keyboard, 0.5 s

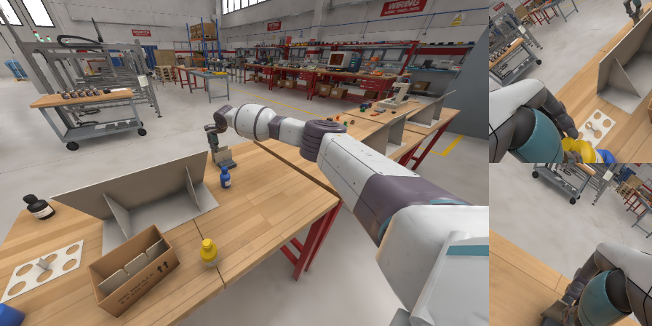R -173 472 835, 0 100 0, -56 0 83, 0, tips 21 49 153, 30 67 154, 6 67 154. L -567 255 64, 0 100 0, 25 0 -97, 20, tips 21 -37 153, 30 -75 154, 6 -78 154. Base. Head -34 34. Camera 1412, 0 57 82, 100 0 0

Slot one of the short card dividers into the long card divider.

R> r33 L> x15
